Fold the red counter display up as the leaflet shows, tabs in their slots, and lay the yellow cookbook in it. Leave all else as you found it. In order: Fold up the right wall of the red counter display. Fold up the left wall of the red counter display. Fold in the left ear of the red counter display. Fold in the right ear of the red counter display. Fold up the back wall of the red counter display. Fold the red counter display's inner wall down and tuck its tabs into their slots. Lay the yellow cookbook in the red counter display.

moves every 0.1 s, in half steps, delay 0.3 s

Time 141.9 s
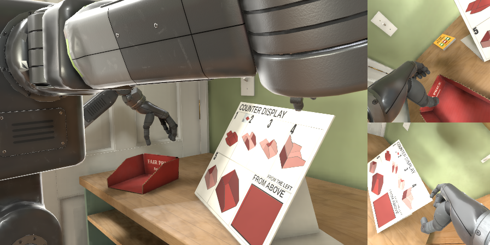C507 R551512403511598514560483578039t515509615i515585616m506544575r490540566l478539560e518489303 L480550545508600503407508463070t515496624i521411625m504411625r487410622l473410609e395545506

L472498512500494500500 B501501487
L470500512500494500500 B501501487
L469500513500494500500 B500500485
L466500512500494500500 B500500484
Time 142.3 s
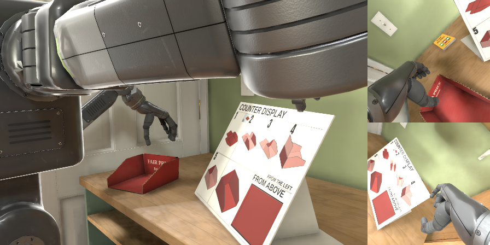C507 R551512399511598513562483576039t515509615i515585616m506544575r490540566l478539560e515489300 L479550545508600503407508463070t515496624i521411625m504411625r487410622l473410609e394546507

L465498510500494500500 B500500484
L464498513500492500500 B500500483
L462500513498492501500 B500500483
L460498514500492500500 B501501482
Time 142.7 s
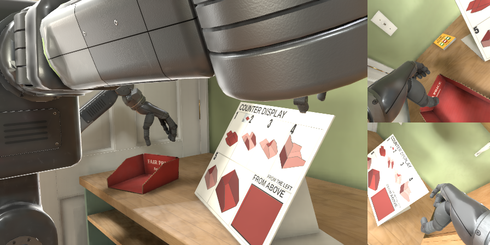C507 R551512394512598513565483574039t515509615i515585616m506544575r490540566l478539560e511489296 L479551546508600503407508463070t515496624i521411625m504411625r487410622l473410609e394546509

L458500515500492500500 B501501481
L457500517500492500500 B500500480
L455498518498492501500 B500500479
L454498514500492500500 B500500478
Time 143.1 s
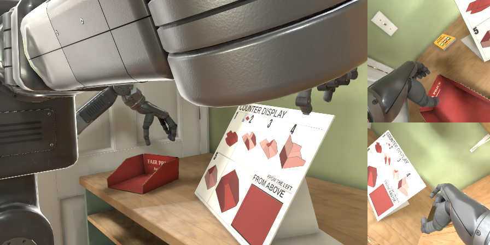C507 R550512388513598512569482570039t515509615i515585616m506544575r490540566l478539560e505489292 L479550545508600503408509463070t515496624i521411625m504411625r487410622l473410609e393547510

L454498514500490500500 B500500478
L453500517500490500500 B500500478
L452500519500490500500 B501501477
L452500519500490500500e468504492 B501501477
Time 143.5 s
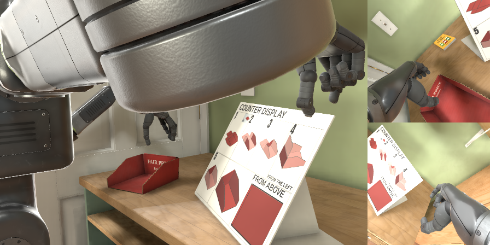C507 R549512380513598511573483566039t515509615i515585616m506544575r490540566l478539560e498489287 L479550546508600503407509463070t515496624i521411625m504411625r487410622l473410609e393547512

L452500519499490503500 B500501476
L449500518499490503500 B500500476
L448498516500490500500 B500500476
L448498516500490500500 B501500475
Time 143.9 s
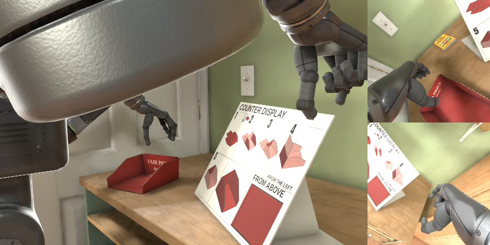C507 R547512372514598510578482561039t515509615i515585616m506544575r490540566l478539560e490489283 L479550546509600503408509463070t515496624i521411625m504411625r487410622l473410609e393547513

L449500518500490500500 B501500474
L450500520501490502500 B500500475
L448500520501490502500 B500501475
L447498518500490500500 B500501475
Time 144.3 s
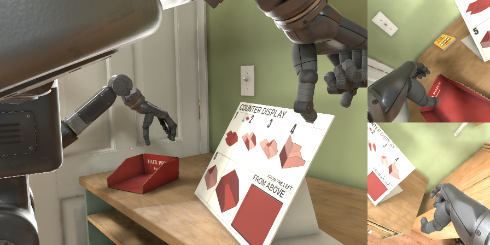C507 R544512363515598509582482555039t515509615i515585616m506544575r490540566l478539560e481489278 L479550545508600503408509463070t515496624i521411625m504411625r487410622l473410609e393548514

L447500518500490500500 B500501474
L447500518498488501500 B500500474
L447500518501488502500 B501500474
L449500518501490502500 B501500475
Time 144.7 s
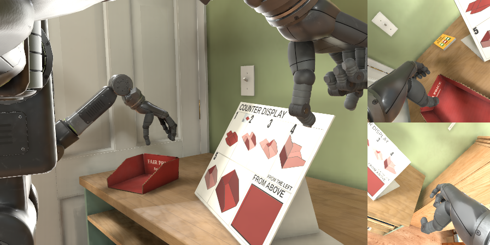C507 R541512354516598508586482548039t515509615i515585616m506544575r490540566l478539560e471489275 L479550546508600503407509463070t515496624i521411625m504411625r487410622l473410609e394549514

L450500520501490502500 B501501475
L450500520500490500500 B500501475
L450500520500490500500 B500500475
L449500518498490501500 B500500476
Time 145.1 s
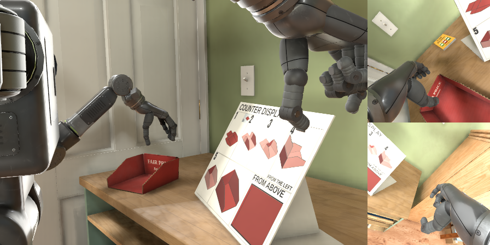C507 R537512345516598507589482542039t515509615i515585616m506544575r490540566l478539560e461489272 L479550545508600503408509463070t515496624i521411625m504411625r487410622l473410609e395550513

L450498515499490503500 B500500476
L453500517501490502500 B500500476
L453500518500490500500 B501500476
L453500518500490500500 B501501476
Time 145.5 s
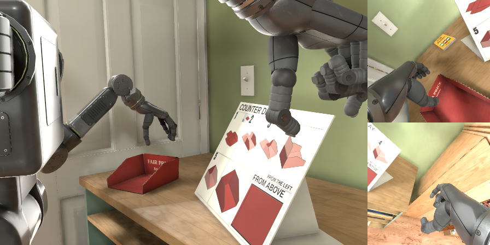C507 R532512338517598506592482535039t515509615i515585616m506544575r490540566l478539560e452489269 L479550546508600503407509463070t515496624i521411625m504411625r487410622l473410609e397552511

L455500518501490502500 B500501477
L457500517501490502500 B500501478
L457500515500490500500 B500500479
L458500515500492500500 B501500479
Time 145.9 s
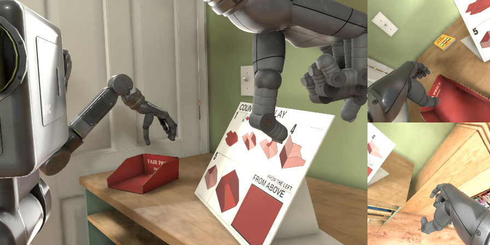C507 R527512330517598505594482528039t515509615i515585616m506544575r490540566l478539560e442489268 L479550545509600503407509463070t515496624i521411625m504411625r487410622l473410609e400553509

L460500514501492502500 B501500480
L462498513501492502500 B500500480
L463500515500492500500 B500500481
L462498513500492500500 B500501482
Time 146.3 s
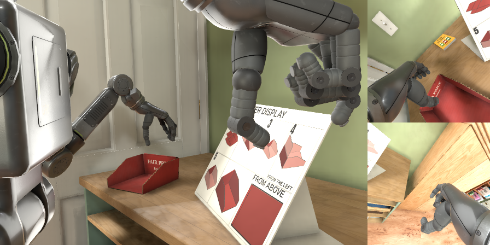C507 R522512324517598503596482522039t515509615i515585616m506544575r490540566l478539560e433489267 L479551546509600503408509463070t515496624i521411625m504411625r487410622l473410609e402554507

L464500513498492501500 B500501483
L469500513499494503500 B500500483
L469500513501494502500 B501500484
L472498510500494500500 B501500485
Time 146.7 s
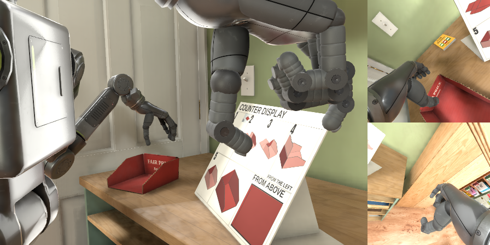C507 R518512318517598502597482516039t515509615i515585616m506544575r490540566l478539560e425489267 L479550545508600503408509463070t515496624i521411625m504411625r487410622l473410609e403555506

L474500509500494500500 B500500486
L476500510500494500500 B500500486
L474498511500494500500 B500500487
L478500510500496500500 B500500489
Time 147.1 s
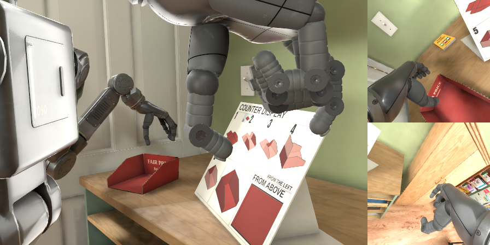C507 R514512314518598502598482512039t515509615i515585616m506544575r490540566l478539560e419489267 L479550545508600503407509463070t515496624i521411625m504411625r487410622l473410609e405555505

L481500507501496502500 B500501490
L483500506501496502500 B500501491
L486498507500496500500 B500500491
L487500507500496500500 B500500492
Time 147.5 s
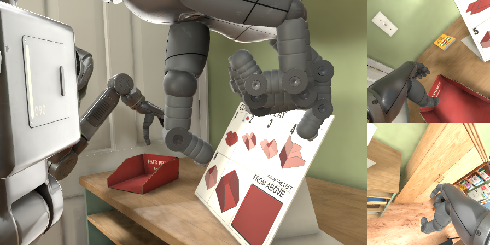C507 R510512311518598501598482508039t515509615i515585616m506544575r490540566l478539560e414489268 L479550546508600503407509463070t515496624i521411625m504411625r487410622l473410609e406555503

L489498504 B500500494
L491498503 B500500495
L492500503500498500500 B500500496
L496500501 B500500497
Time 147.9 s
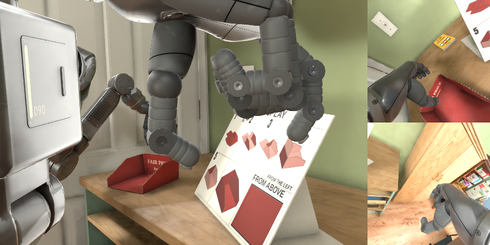C507 R508512309518598500598482505039t515509615i515585616m506544575r490540566l478539560e410489268 L480550546508600503407509463070t515496624i521411625m504411625r487410622l473410609e407555503

L498500501 B500500498
L500498500
hold
hold
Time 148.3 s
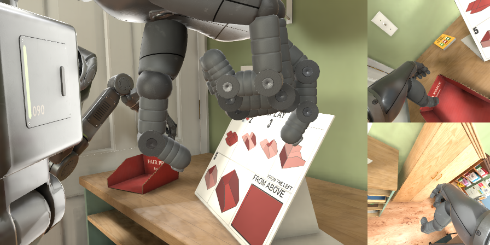C507 R506512308518598500598482504039t515509615i515585616m506544575r490540566l478539560e409489268 L479551546508600503408509463070t515496624i521411625m504411625r487410622l473410609e407555502

L503500501
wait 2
L515498501503512501500t500501500i500499500m500499500r500499500l500498499
L529498503506526500500t500503500i500497500m500497500r500497500l500497499
L539498503508532499500l500496499
L543498502506532500500
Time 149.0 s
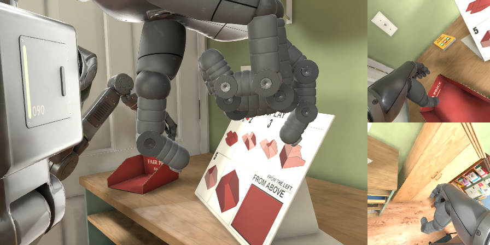C507 R506512308518598500598482504039t515509615i515585616m506544575r490540566l478539560e408489268 L479551546508600503407509463070t515496624i521411625m504411625r487410622l473410609e407555502

L547498501506532500500t500502500i500498500m500498500r500498500l499496499
L549498500508532499500t500503500i500497500m500497500r500497500
L551498499508532499500i500497500l499496499
L552498499508532499500t500502500m500498500r500498500l500498499
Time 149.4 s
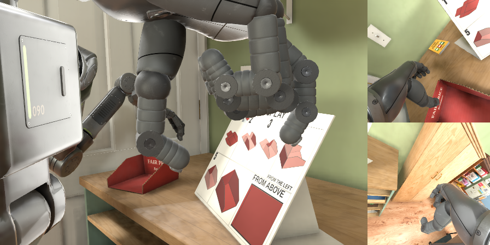C507 R506512308518598500598482504039t515509615i515585616m506544575r490540566l478539560e408489268 L486550546509599506402510482075t515498624i521408625m504408625r487407622l473408608e410553507

L557500499506532500500t500502500i500498500m500497500r500498500l500498499
L561502498506532500500t500503500i500497500r500497500
L566506496508532499500m500497500r500497500l500496498
L571510496508532499500t501502500i500498500m500498500l500496498
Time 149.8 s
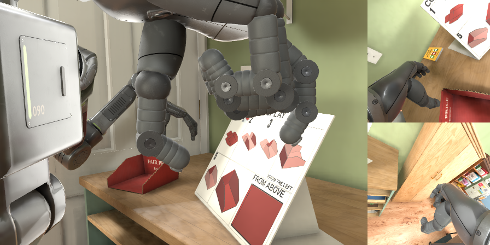C507 R506512308518598500598482504039t515509615i515585616m506544575r490540566l478539560e408489268 L496550546511599509401510506081t515501624i521405626m504405625r487405622l472404607e415550514

L576510494508532499500t501504500i500496500m500496500r500496500l500495497
L578512494506530500500i500497500
L580514491506532498500t500502500
L582514492508532497500l499496498
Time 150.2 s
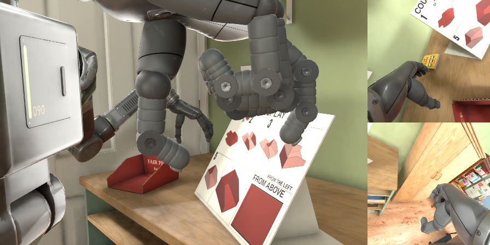C507 R506512308518598500598482504039t515509615i515585616m506544575r490540566l478539560e408489268 L509551546513598512405509529087t515504624i521402625m504402625r487401622l473404606e423545520

L584514492508532497500
L584516492508532499500t500502499i500497499m500497500r500497500l499495497
L588520490508532499500t500503499
L590524490508532499500
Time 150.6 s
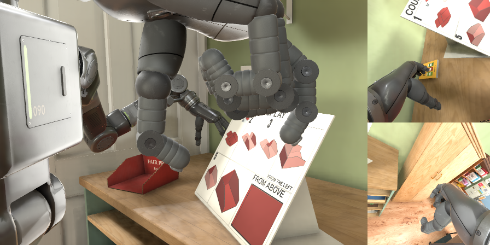C507 R506512308518598500598482504039t515509615i515585616m506544575r490540566l478539560e408489268 L525554545516598513414507550094t515508624i521399626m504399625r487398622l473402606e434539526

L594528490508532497500t500503499i500497499m500497500r500497500l499495497
L596528490508532497500
L596528490506532498500
L592528489506530498500t500501500
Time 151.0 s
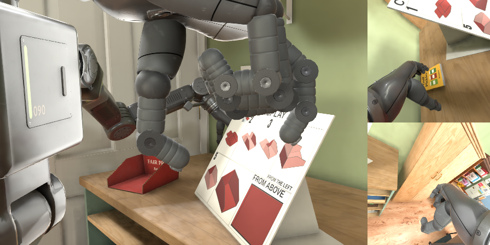C507 R506512308518598500598482504039t515509615i515585616m506544575r490540566l478539560e408489268 L543559543519597514427504569096t515510624i521396625m504396625r487396622l473401605e449531530

L566518488506522498500
L531506491
hold
hold
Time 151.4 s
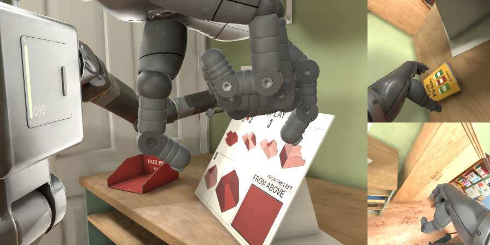C507 R506512308518598500598482504039t515509615i515585616m506544575r490540566l478539560e408489268 L562565542522596514444501583096t515512623i521394624m504394625r487393622l473399604e472526525

hold
hold
hold
L503498497
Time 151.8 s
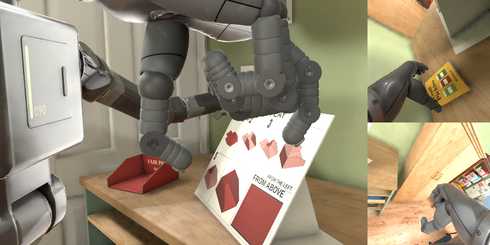C507 R507512308517598500598483504039t515509615i515585616m506544575r490540566l478539560e408489268 L565566541524596515448500585096t515512623i521394624m504394625r487393622l473399604e477524522

L505498496
hold
hold
hold
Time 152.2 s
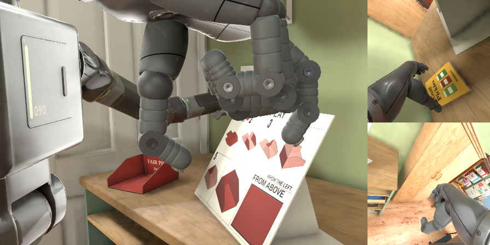C507 R507512308517598500598483504039t515509615i515585616m506544575r490540566l478539560e408489268 L566566541524596515448500585096t515512623i521394624m504394625r487393622l473399604e477524522

Lt500501500i500499500
Lt500507497i500492496m500495498r500498499l499496498
Lt500515492i500484491m500487493r500492495l499492495
Lt501520487i499482488m500484490r501487492l499488492
Lt500517486i500482486m501484488r500480485l498482485
Lt500511491i500489490m501489491r500485488l498482484
